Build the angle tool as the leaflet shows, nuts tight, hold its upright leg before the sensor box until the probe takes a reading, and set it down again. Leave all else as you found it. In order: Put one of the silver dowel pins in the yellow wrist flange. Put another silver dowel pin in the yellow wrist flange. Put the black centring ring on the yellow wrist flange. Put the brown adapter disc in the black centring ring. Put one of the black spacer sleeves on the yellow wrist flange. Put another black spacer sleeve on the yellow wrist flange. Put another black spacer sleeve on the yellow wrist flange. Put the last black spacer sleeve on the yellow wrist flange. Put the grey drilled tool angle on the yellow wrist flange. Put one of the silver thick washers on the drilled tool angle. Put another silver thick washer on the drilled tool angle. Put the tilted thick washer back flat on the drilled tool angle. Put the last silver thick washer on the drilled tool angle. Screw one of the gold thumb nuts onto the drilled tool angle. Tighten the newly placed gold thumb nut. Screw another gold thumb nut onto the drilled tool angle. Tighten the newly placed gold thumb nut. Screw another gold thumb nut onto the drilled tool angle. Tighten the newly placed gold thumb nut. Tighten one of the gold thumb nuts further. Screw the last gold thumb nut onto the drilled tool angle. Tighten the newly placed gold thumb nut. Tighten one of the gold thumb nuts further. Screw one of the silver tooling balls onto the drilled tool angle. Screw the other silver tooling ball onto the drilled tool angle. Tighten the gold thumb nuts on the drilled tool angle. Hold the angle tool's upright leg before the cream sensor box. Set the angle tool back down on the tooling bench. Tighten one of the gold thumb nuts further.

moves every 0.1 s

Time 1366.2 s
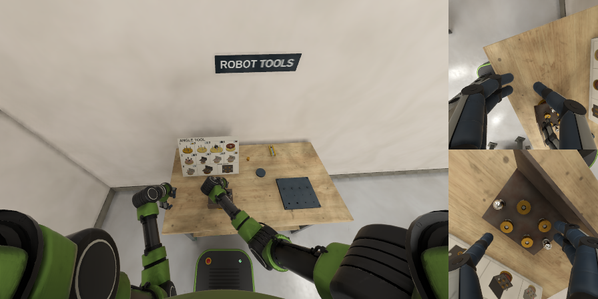C551 R493728342500600500438500422095t500443646i512555646m488555647e536655264 L426707322503600499532500595032t500525645i512476647m488476647e451657226 E500552

R493498503500477501500t500510499i500488500m500489499 L524510499498492485500
R494498503500476501500t500511500i500488500m500489500 L528513499498490481500
R493498504501475501500t500511500i500488500m500488500 L529514499497489479500
R494498504501475500500t500512500i500488500m500488500 L528514498497489479500
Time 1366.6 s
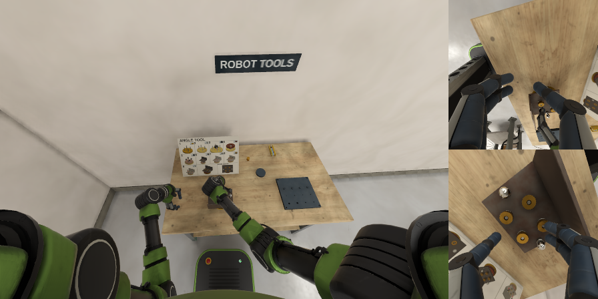C551 R490727344500600499461500408068t500456646i512541646m488542647e538655263 L435711322523597498522497598032t500525645i512476647m488476647e451657226 E500552

R494498504501476500500t500512500i500488500m500488500 L527514498497489479500
R494498503500476500500t500512500i500488500m500488500 L527515497497488479500
R494499503500476500500t500512500i500488500m500488500 L527516497497488478500
R495500503500475501500t500502500i500499500m500499500 L528515497497488478500
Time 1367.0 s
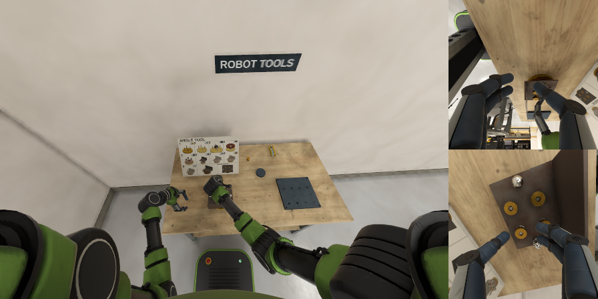C551 R488727345501600499486500401040t500470646i512527647m488528647e539656262 L444716322545589499509497600032t500525645i512476647m488476647e451657226 E500552

R495501503500475501500t500507498i500495499m500495499 L529514498497489479500
R495502503500475501500t500504500i500497500m500496500 L529514497497489480500
R495503503501476500500t500505500i500496500 L529515496498490482500
R495504503501476500500t500502500m500498500 L529516495498493486500
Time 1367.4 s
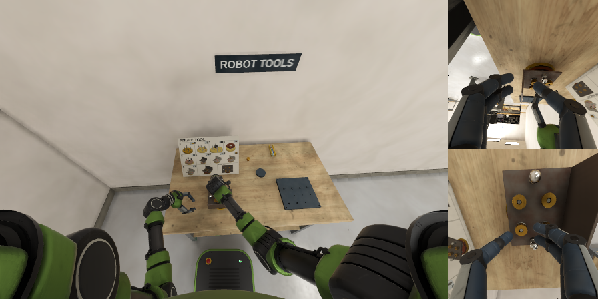C551 R486728346500600499513499401033t500475645i512524646m488525647e540656262 L453720322563578503497499600032t500525645i512476647m488476647e451657225 E500552

R495504503501476500500t500511497i500491498m500492498 L528516495
R495504503500479501500t500504499i500498499m500497499 L525515495500498496500
R496503503500484501500t500509497i500493498m500493498 L522514495
R497502502500490501500t500495502i500504501m500502501 L519512495
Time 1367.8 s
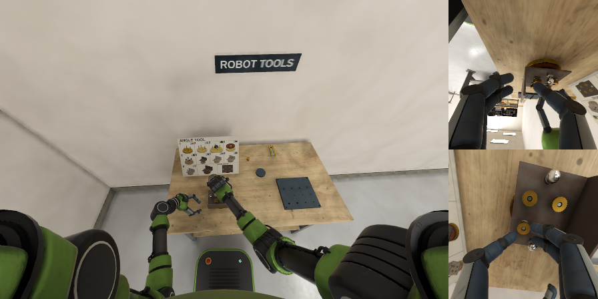C551 R485729347500600500535500406019t500482643i512518645m488519645e540656262 L461725320567574504494500600032t500525645i512476647m488476647e451656223 E500552

L517511495
L514508495
Ri500502501 L512505495
L509502495
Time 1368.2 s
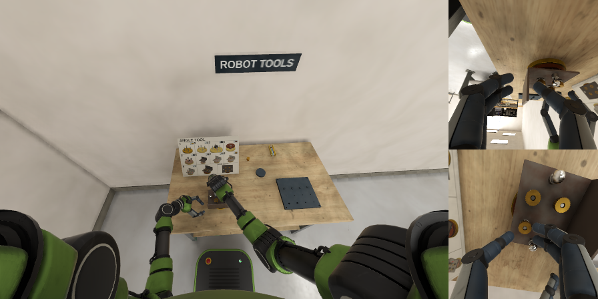C551 R484729348500600500537500407029t500476646i512523646m488522646e540656263 L465728319567574504494500600032t500525645i512476647m488476647e450656221 E500552

L508501495
hold
hold
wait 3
R501501499 L501499499
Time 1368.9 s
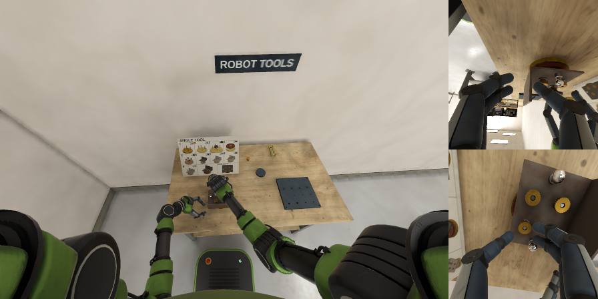C551 R484729348500600500537500407030t500476646i512523647m488522646e540656263 L467728318567574504494500600032t500525645i512476647m488476647e449656220 E500552

R502503498 L502499499
R502506499
R502508499 L503500499
R501511499 L503500498
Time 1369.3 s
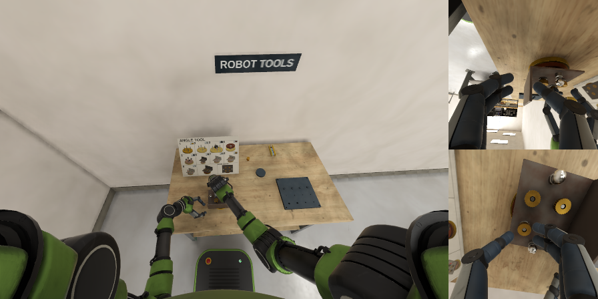C551 R485731348500600500537500407030t500476646i512523647m488522646e540656263 L467728318567574504494500600032t500525645i512476647m488476647e449656220 E500552

R501513499 L504500497
R500513499
R500512499
R500509499 L501499498
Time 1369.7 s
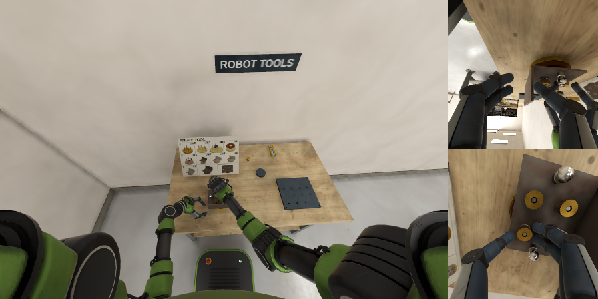C551 R485735348500600500537500407030t500476646i512523647m488522646e540655264 L468728318567574504494500600032t500525645i512476647m488476647e449655219 E500552

R500506499 L501499498
R500503499
Rm500501500
hold
Rm500502501
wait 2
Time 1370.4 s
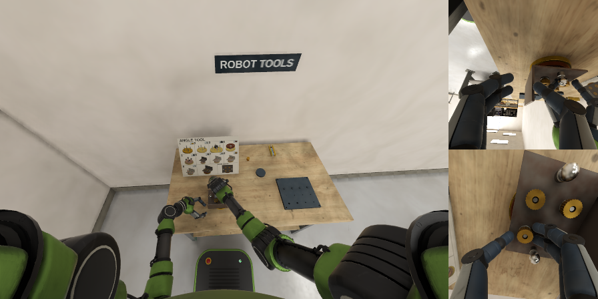C551 R484737348500600500538500407030t500476646i512523647m488522646e539655265 L468728318567574504494500600032t500525645i512476647m488476647e449655219 E500552

Rt500505500i500495500m500496500
hold
Rt500505500i500495500m500495500
Rt500505500i500495500m500495500
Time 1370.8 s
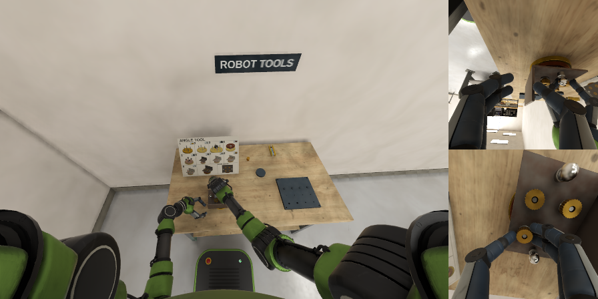C551 R484737348500600499537500407021t500481646i512519647m488519647e539655265 L468728318567574504494500600032t500525645i512476647m488476647e449655219 E500552

Rt500505500i500499500m500495500
Rt500501500i500498500m500499500
Rt500509496i500492497m500494498
Rt500516492i500485494m500488495
Rt500521489i500482492m500484493
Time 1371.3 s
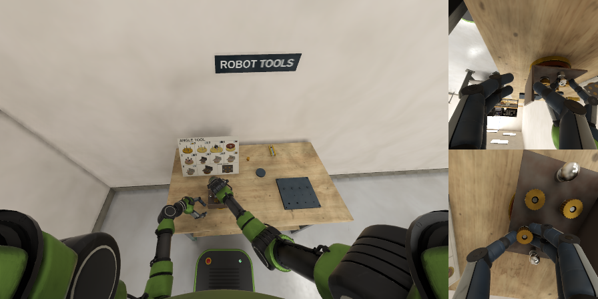C551 R485737348500600500537500407016t500484645i512517646m488516646e539655264 L468728318567574504494500600032t500525645i512476647m488476647e449655219 E500552

Rt500515493i500487495m500490496
Rt500514495i500488496
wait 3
R501499499500505500500
R501499499500510500500
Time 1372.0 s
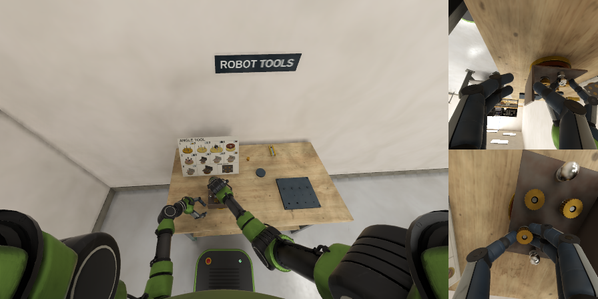C551 R485737348500600500535500406016t500483645i512517646m488516646e539655264 L468728318567574504494500600032t500525645i512476647m488476647e449655219 E500552

R502499499500514500500
R502499499500515500500
Rt500516493i500486495m500489496
Rt500519491i500485494m500487495
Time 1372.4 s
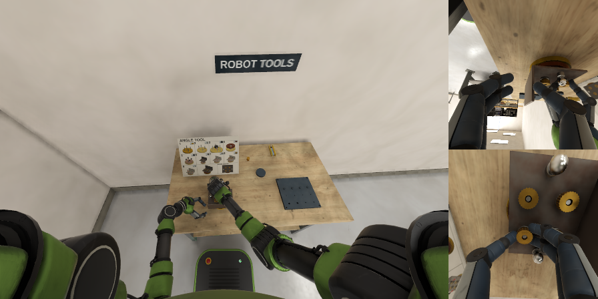C551 R485737348500600500522500403015t500483645i512516646m488516646e539655265 L468728318567574504494500600032t500525645i512476647m488476647e449655219 E500552

Rt500521490i500484493m500485494
hold
hold
R501499498500505500500i500484494
R501499498500509500500
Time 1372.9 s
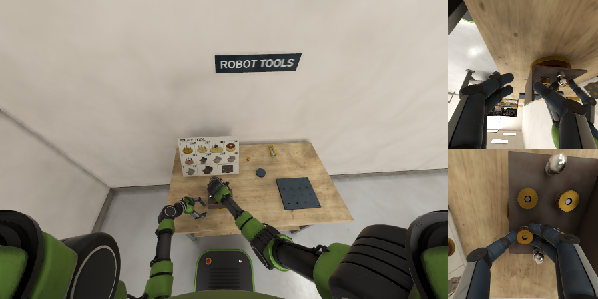C551 R485737347500600500520500402015t500484645i512516646m488516646e538655265 L468728317567574504494500600032t500525645i512476647m488476647e449655219 E500552

R501499498500512500500
R501499498500512500500
R501499498500509500500
R500499498500506500500
